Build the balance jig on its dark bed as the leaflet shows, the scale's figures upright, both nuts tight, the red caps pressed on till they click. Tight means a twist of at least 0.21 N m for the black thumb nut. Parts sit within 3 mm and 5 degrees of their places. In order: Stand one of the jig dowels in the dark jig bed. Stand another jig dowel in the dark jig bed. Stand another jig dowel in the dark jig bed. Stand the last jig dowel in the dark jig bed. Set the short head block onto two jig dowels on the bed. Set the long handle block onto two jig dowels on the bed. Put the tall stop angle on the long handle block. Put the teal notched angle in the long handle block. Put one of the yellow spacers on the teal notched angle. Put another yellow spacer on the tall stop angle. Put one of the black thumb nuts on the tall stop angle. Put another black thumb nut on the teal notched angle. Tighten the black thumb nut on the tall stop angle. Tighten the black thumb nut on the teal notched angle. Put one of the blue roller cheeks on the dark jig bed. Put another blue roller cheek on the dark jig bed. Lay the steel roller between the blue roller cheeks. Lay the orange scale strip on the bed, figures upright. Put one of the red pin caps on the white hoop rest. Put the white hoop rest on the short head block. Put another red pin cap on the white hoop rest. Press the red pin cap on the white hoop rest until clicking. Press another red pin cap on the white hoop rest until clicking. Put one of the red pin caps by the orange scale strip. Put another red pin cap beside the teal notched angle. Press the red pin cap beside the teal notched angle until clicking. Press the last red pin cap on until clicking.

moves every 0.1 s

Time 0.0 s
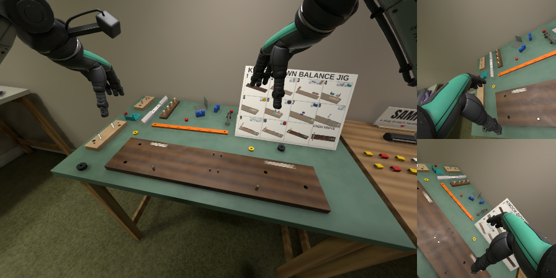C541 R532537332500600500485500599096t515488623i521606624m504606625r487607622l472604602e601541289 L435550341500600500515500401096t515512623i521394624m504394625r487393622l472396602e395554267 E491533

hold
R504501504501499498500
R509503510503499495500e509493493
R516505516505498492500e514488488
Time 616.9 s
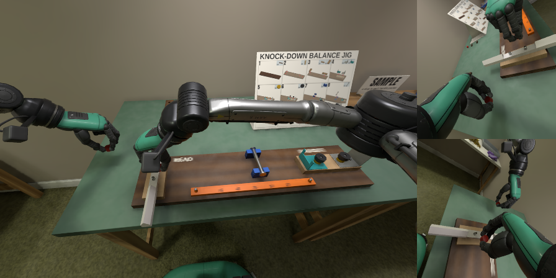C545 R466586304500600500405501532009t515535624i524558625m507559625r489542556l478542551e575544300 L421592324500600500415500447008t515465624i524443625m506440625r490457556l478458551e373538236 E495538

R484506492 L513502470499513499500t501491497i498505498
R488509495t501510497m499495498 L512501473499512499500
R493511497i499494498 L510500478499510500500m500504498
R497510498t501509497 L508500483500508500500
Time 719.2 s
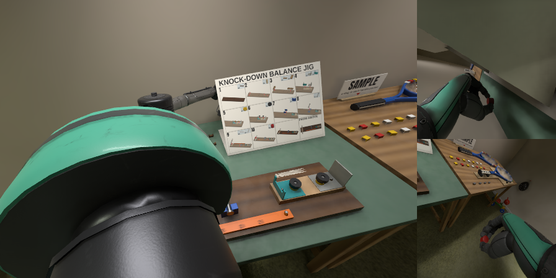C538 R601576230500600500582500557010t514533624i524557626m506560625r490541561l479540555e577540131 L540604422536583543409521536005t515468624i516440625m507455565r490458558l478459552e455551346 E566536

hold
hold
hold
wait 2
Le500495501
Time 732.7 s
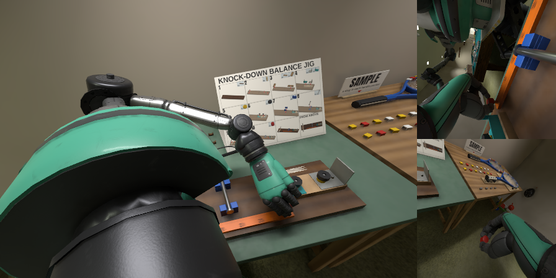C539 R598575238500600500575500567010t515533624i524557626m506559625r490541560l478540555e580540135 L533597294558580481509517598004t516468625i516441625m506457568r490459560l478460555e434534338 E566536

R491504532500485500500 L500500500t499496499i500503499
R491504533501485500500
R491504534501484500500
R491503534501484500500
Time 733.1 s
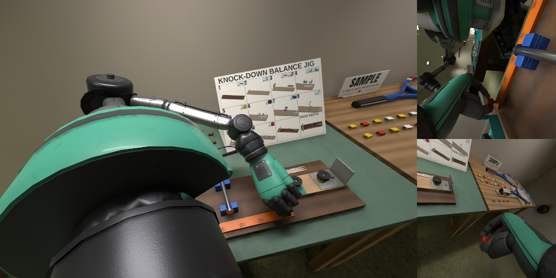C539 R595577250500600500560500580010t515533624i524557626m506559625r490541560l478540555e586541146 L533597294558580481509517598004t515468624i516441625m506457568r490459560l478460555e434534338 E566536

R491503534501484499500t501505499
R491503533501485499500l500500499
R492502531500486500500t501504499
R493502527500488500500
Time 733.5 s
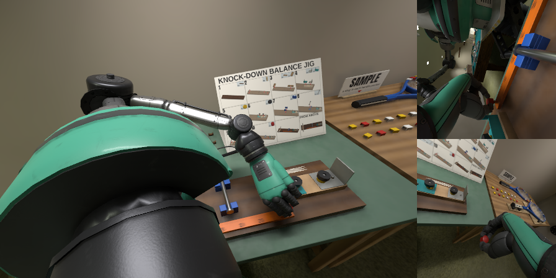C539 R591578265500600500539500592010t515533624i524557626m506559625r490541560l478540554e590543158 L533597294558580481509517598004t514468624i516441625m506457568r490459560l478460555e434534338 E566536

R495502521501490500500e504499517
R496502515501493500500
R498500508501496500500l501500501
R499500502
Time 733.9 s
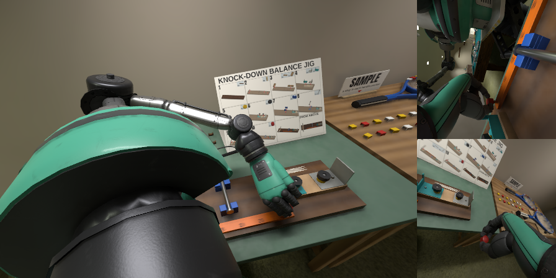C539 R589579271500600500530500595010t515533624i524557626m506559625r490541560l479540554e591543163 L533597294558580481509517598004t514468624i516441625m506457568r490459560l478460555e434534338 E566536

hold
hold
L500501500
hold
L501502500t501496499i500504499
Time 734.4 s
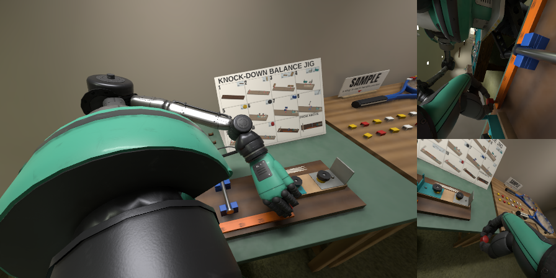C539 R589579271500600500530500595010t515533624i524557626m506559625r490541560l479540555e591543163 L533598294558580481509517598004t514468624i516441625m506457568r490459560l478460555e434534338 E566536

L501502500
hold
hold
hold
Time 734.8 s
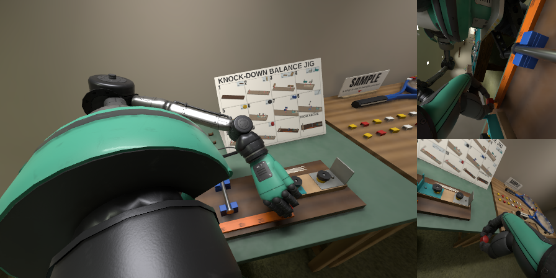C539 R589579271500600501530500595010t515533624i524557626m506559625r490541560l479540555e591543163 L534598294558580481509517598004t515468624i516440625m506457568r490459560l478460555e434534338 E566536

L499500499
hold
L499500500
hold
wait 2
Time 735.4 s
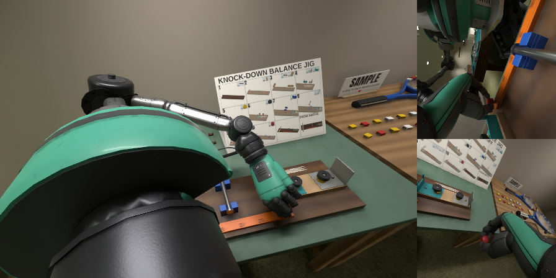C539 R589579271500600501530500595010t515533624i524557626m506559625r490541560l479540555e591543163 L533598294558580481509517598004t515468624i516440625m506457568r490459560l478460555e434534338 E566536

hold
L499501500
L499502500
L500502500
hold
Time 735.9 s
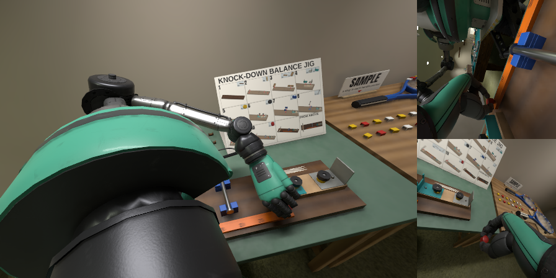C539 R589579271500600501530500595010t515533624i524557626m506559625r490541560l479540555e591543163 L533599294558579481509517598004t515468624i516440625m506457568r490459560l478460555e434534338 E566536

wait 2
L500501500
L500502500
L500502500
L500502500
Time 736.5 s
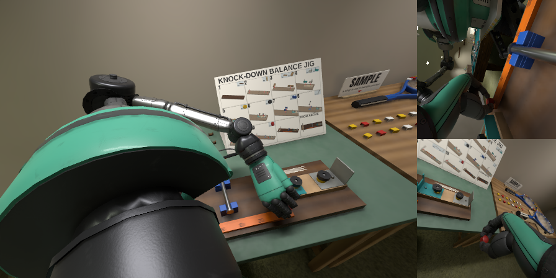C539 R589579271500600501530500595010t515533624i524557626m506559625r490541560l479540555e591543163 L533600294558579481509517598004t515468624i516440625m506457568r490459560l478460555e434534338 E566536

hold
hold
hold
Rt499504499r500500501 L499500500
L499501500
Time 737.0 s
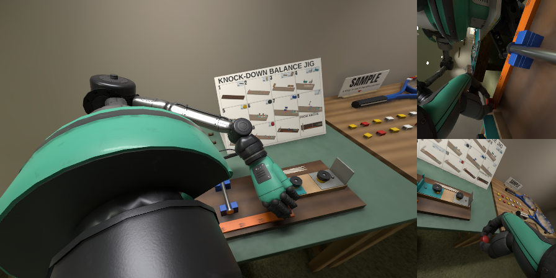C539 R589579271500600501530500595010t515533624i524557626m506559625r490541560l479540555e591543163 L533600294558579481509517598004t515468624i516440625m506457568r490459560l478460555e434534338 E566536

hold
hold
hold
Lt500498499i500502499
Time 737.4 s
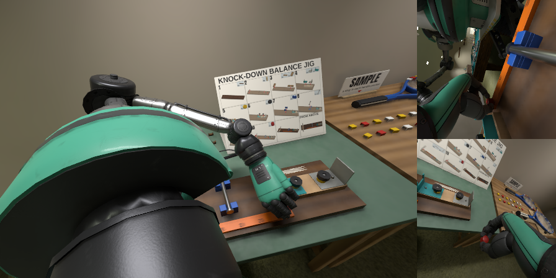C539 R589579271500600501530500595010t514533624i524557626m506560625r490541561l479540555e591543163 L533601294558580481509517598004t515468624i516440625m506457568r490459560l478460555e434534338 E566536

Lt500501500i500501500
Li500499500
Lt500502500i500498500
Rt501504499 Lt500502500i500497500
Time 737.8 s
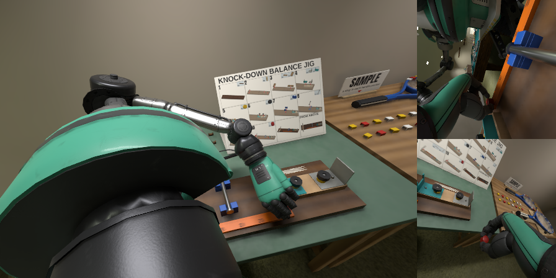C539 R589579271500600501530500595010t514533624i524557626m506560625r490541561l479540555e591543163 L533601294558580481509517598006t515469624i516439625m506457568r490459560l478460555e434534338 E566536

Lt500503500i499497500
Lt500503500i499495500m500500502r500500502l500500502
Lr500501503
Lm500499503r500502503
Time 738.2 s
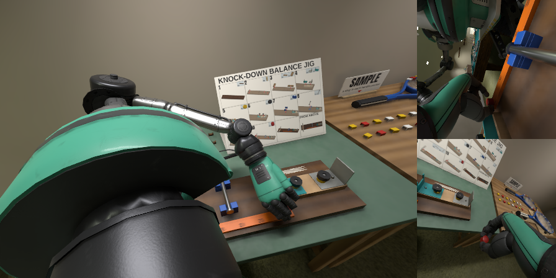C539 R589579271500600501530500595010t514533624i524557626m506560625r490541561l479540555e591543163 L533601294558580481509517598012t515472624i515435625m506457569r490459562l478460556e434534338 E566536

Lm500500502r500501503l500500502
Lm500500502
Lm500500502r500500502
Lm500500502l501501502
Lm500500502r500500501
Lm500500502
Lt501501500
hold
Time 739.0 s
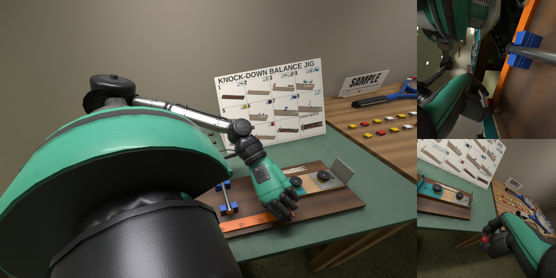C539 R589579271500600501530500595010t514533624i524557626m506560625r490541561l479540555e591543163 L533601294558580481509517598012t515472624i515433625m506457574r490460566l479461560e434534338 E566536

L500498500
L500495500
L500492499501499501500
L500489499501498503500
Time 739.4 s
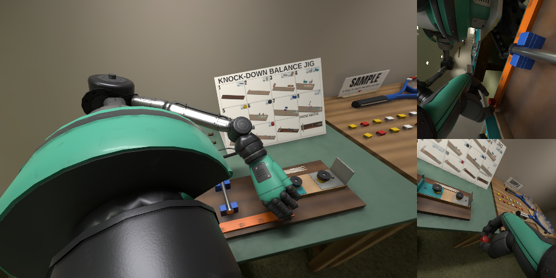C539 R589579271500600500530500595010t514533624i524557626m506560625r490541561l479540555e591543163 L533599294557580482509516598013t515473624i515433625m506457574r490460566l479461560e434534338 E566536

L502488499501497507500i500499500
L503489499502495512500
L504490498503494515500t499501500i500499500
L504491498503493516500
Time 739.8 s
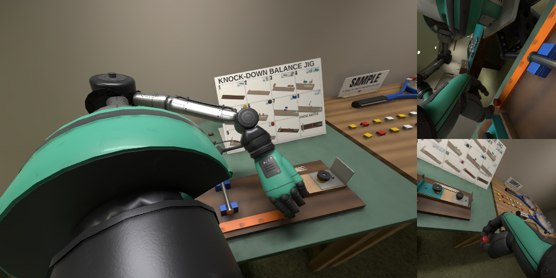C539 R589579271500600501530500595010t514533624i524557626m506560625r490541561l479540555e591543163 L534595294545588488500514599014t515473624i515432625m506456574r490460566l479461560e436534340 E566536

L504491498502493516500t500502500i500499500
Rt502504499 L504491498502493516500
L504491498503493516500i500499500
L504492499503492516500t500501500
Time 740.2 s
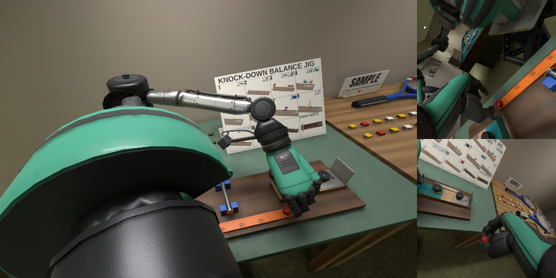C539 R589579271500600500530500595010t515533624i524557626m506559625r490541561l479540555e591543163 L535591293524597494487509599016t515475624i515432625m506456574r490460566l479461560e444537344 E566536

L504492499503493515500i500499500
L504493498503494513500
L503494499502495511500
L502496499501496509500
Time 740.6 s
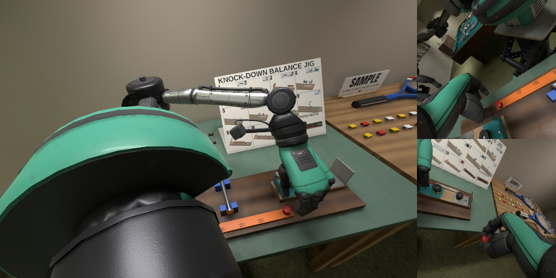C539 R589579271500600500530500595010t516533624i524557626m506559625r490541561l479540555e591543163 L535589293505600500477502597017t515476624i515431625m506456574r490460566l479461560e453540347 E566536

L502497499501498506500
hold
L500499500
hold
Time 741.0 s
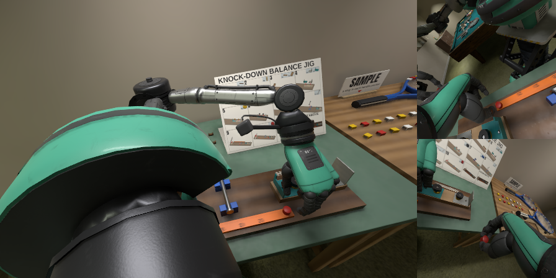C539 R589579271500600501530500595010t516533624i524557626m506559625r490541561l479540555e591543163 L536588293500600500475500597017t515476624i515431625m506456574r490460566l479461560e456541348 E566536

hold
Lt500502501i500498501m500500501
Lt500509502i500489502m499499509
Rt500504499 Lt500521502i502480502m498486535
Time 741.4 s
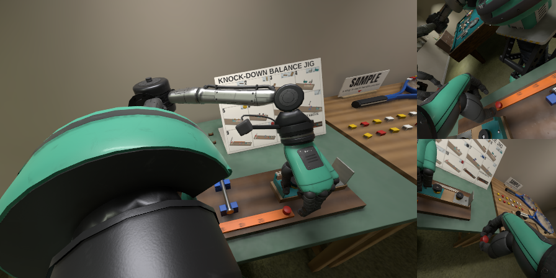C539 R589579271500600501530500595010t516533624i524557626m506559625r490541561l479540555e591543163 L536588293500600500476500597025t515481626i515424627m506457580r490460566l479461560e456541348 E566536

Lt500529499i505472499m498464547
Lt500527497i508475497m499442539
Lt500518497i506483497m502456518
Li504492498m502473502
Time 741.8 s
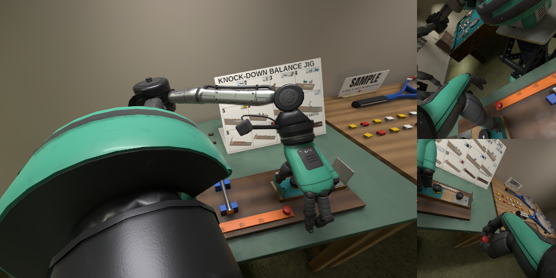C539 R589579271500600501530500595010t515533624i524557626m506559625r490541561l479540555e591543163 L536588293500600500476500597096t515510624i523395625m505403626r490460566l479461560e456541348 E566536

Lm502488499
hold
hold
hold
hold
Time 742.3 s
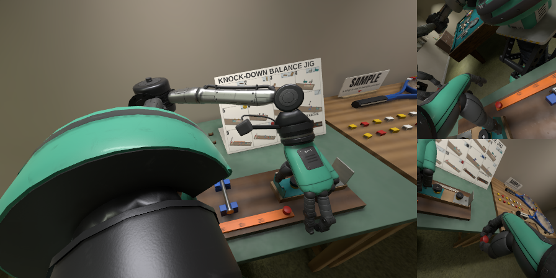C539 R589579271500600501530500595010t515533624i524557626m506559625r490541561l479540555e591543163 L536588293500600500476500597096t515512623i524394624m507394625r490460566l479461560e456541348 E566536

L500502500t500491501i500506501m500506500
L499504500t500488501i500511501m500508500
L499505501t500485501i500512501m500513500
L499506501t500487500i500512500m500513500
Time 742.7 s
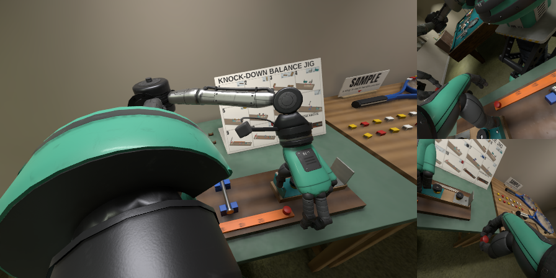C539 R589579271500600501530500595010t515533624i524557626m506559625r490541561l479540555e591543163 L535590293500600500476500597078t515499624i524406626m507405625r490460566l479461560e456542348 E566536

L500506501t500487500i500512500m500513500
L499507500t500486500i500511500m500512500
L499507500t500485500i500511500m500512500
L499507501t500488500i500512500m500512500
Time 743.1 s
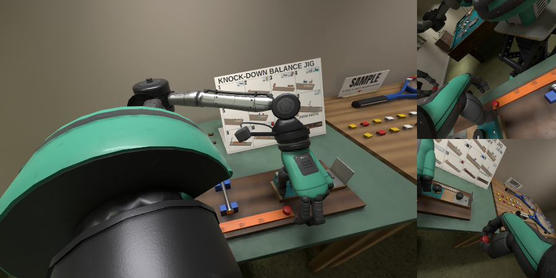C539 R589579271500600501530500595010t515533624i524557626m506559625r490541561l479540555e591543163 L535593293500600500476500597046t515482624i524420626m506420625r490460566l479461560e455542348 E566536

L500507502t500491500i500512500m500512500
L499507502t500499500i500505500m500505500
L499506501500499500500t500498500i500506500m500505500
L499505501t500497500i500506500m500505500
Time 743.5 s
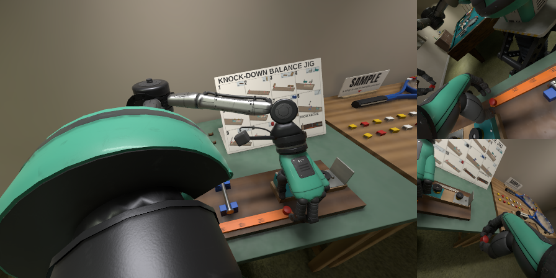C539 R589579271500600501530500595010t515533624i524557626m506559625r490541561l479540555e591543163 L535595294500600500475500597034t515477624i524429626m506428625r490460566l479461560e455542347 E566536

L499504500
L500503500t500496500i500506500m500505500
L500501500t500496500i500506500m500505500
Lt500496500i500506500m500505500
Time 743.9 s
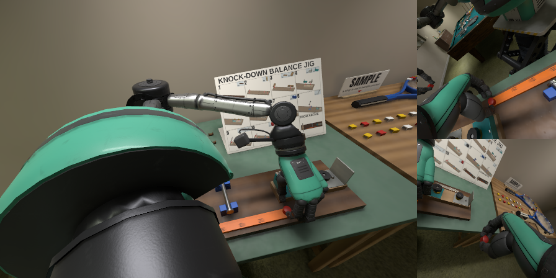C539 R589579271500600501530500595010t515533624i524557626m506559625r490541561l479540555e591543163 L535597294500600500475500597020t515472624i524438626m506436625r490460566l479461560e455542347 E566536

Rt499504499 Lt500495500i500506500m500505500
Lt500495500i500506500m500505500
Lt500495500i500506500m500505500
Lt500495500i500506500m500505500
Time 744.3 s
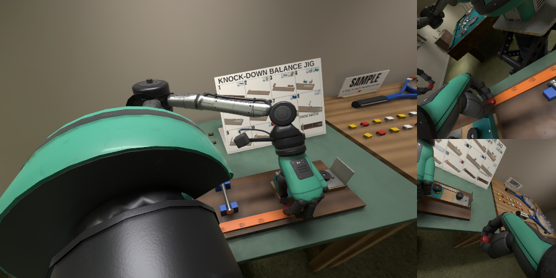C539 R589579271500600501530500595010t514533624i524557626m506559625r490541561l479540555e591543163 L535597294500600500475500597008t515467625i524445626m506442625r490460566l479461560e455542347 E566536

Lt500495500i500506500m500505500
Lt500495500m500505500
Lt500495500m500505500
L500501500t500495500m500504500
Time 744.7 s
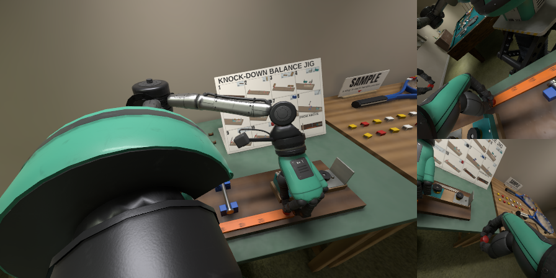C539 R589579271500600501530500595010t514533624i524557626m506559625r490541561l479540555e591543163 L535597294500600500475500597000t515461625i524449626m506448625r490460566l479461560e455542347 E566536

L500502500t500499499i500501499m500501499
Lt500491497i499505498m499504498r500500499l500500499
Lt502482493i497509496m499508496r500500497l500500498
Lt503471487i496513494m499514493l500500497
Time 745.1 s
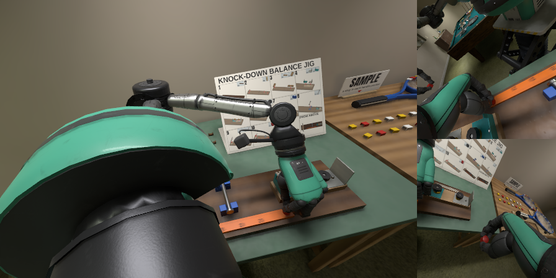C539 R589579271500600501530500595010t514533624i524557626m506559625r490541561l479540555e591543163 L535597294500600500475500597000t515457623i524450625m506451624r490460564l479461558e455542347 E566536

Lt504472485i496514493m499513492r500500497l501500497
Lt504473486r500500497
Lm500511493r500500497l501499498
Rt501504499 L500501499i501518492r500500497l500500498
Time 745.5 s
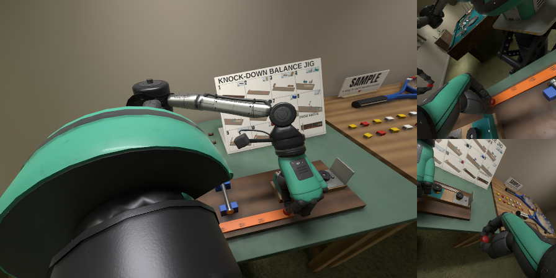C539 R589579271500600501530500595010t514533624i524557626m506559625r490541561l479540555e591543163 L535597294500600500475500597000t514454623i517447626m506453623r490460561l479460555e455542347 E566536

L500502499r500500497l500500498
L500503499r500499497l500500498
L500503500l500499498
L500504501i496515493r500499498l500499498
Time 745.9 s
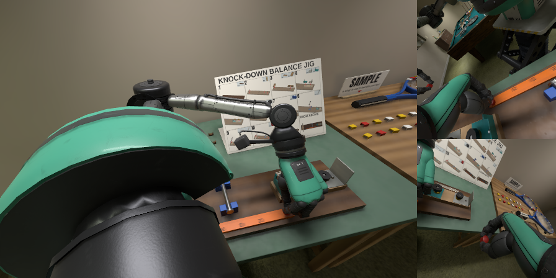C538 R589579271500600501530499595010t515533624i524557626m506559625r490541561l479540555e592543163 L535598294500600500475500597000t516454623i524449625m507452624r490459558l479460553e455543348 E566536

L500505501r500499498
L500506501l500499499
L501507501r499499499
L501508502r499498499l500499499
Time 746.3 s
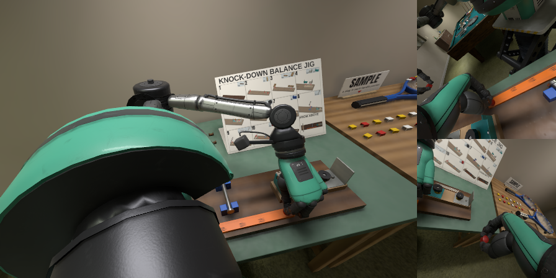C538 R590579271500600501530499595010t515533624i524557626m506559625r490541561l479540555e592543164 L535598294500600500475500597000t515454623i521448626m507453624r490459556l478459551e455543348 E566536

L501509502
L501510502
L501511502
L501512502
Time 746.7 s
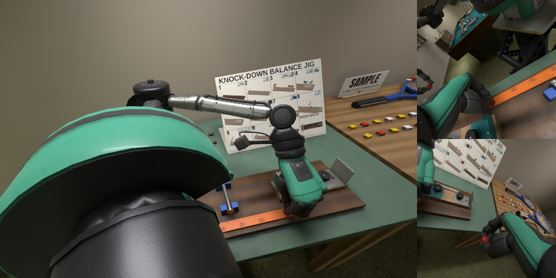C538 R590579271500600501530499595010t515533624i524557626m506559625r490541561l479540555e592543164 L535598294500600500475500597000t515454623i521448626m507453624r490457556l478458551e455543348 E566536

L502513502
hold
L502514502
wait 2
L501512502
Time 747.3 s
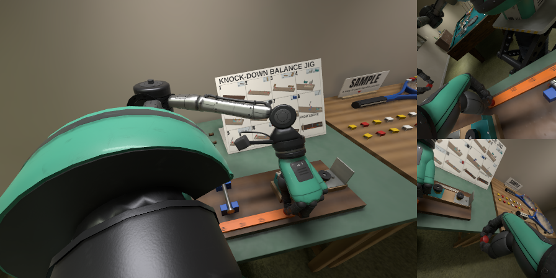C538 R590579271500600501530499595010t515533624i524557626m506559625r490541561l479540555e592543164 L535598294500600500475500597000t515454623i521448626m507453624r490457556l478458551e456543348 E566536

L501510502
L501507502
L501504501
L501500501
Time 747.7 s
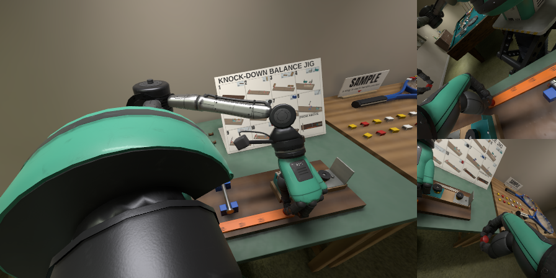C538 R589579271500600501530499595010t515533624i524557626m506559625r490541561l479540555e592543163 L535598294500600500475500597000t515454623i521448626m507453624r490457556l478458551e455543348 E566536

L501497501i499517492
L501496501
L500496500
Li500518492
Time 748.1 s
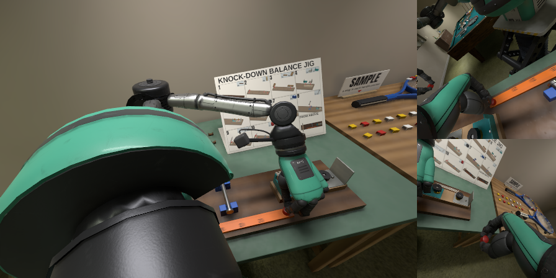C539 R589579271500600501530499595010t515533624i524557626m506559625r490541561l479540555e591543163 L535596294500600500475500597000t515454623i519447626m506453624r490457556l478458551e455542347 E566536

hold
hold
Lt503476487m498510494
Lt502485492i499509495m499504496r500501502l500501501
Lt500504499i501496499m500491500r500502506l501502505
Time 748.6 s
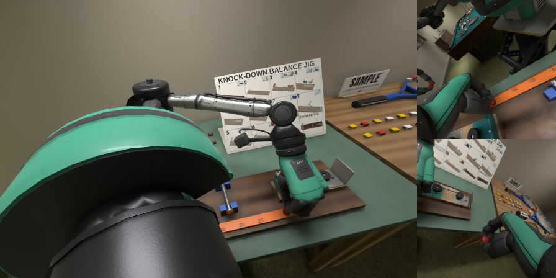C539 R589579271500600501530499595010t515533624i524557626m506559625r490541561l479540555e591543163 L535596294500600500475500597000t516454622i523448626m507452623r490458557l478459551e455542347 E566536

Lt499518502i501488501m500485502l501503506
Rt502504499 Lt499520502i501487500m501488501r500501508l501501507
Li500489500m500487502
Lr500501503
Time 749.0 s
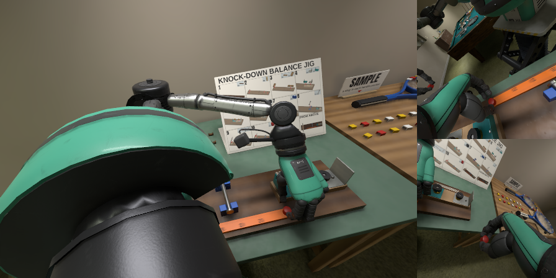C539 R589579271500600501530500595010t515533624i524557626m506559625r490541561l479540555e591543163 L535596294500600500475500597020t515471624i524435625m507438624r490460565l479461558e455542347 E566536

Li500498500m499495501r500500501l500500501
hold
Lt500500501
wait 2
L500501500500501500500
L501503500
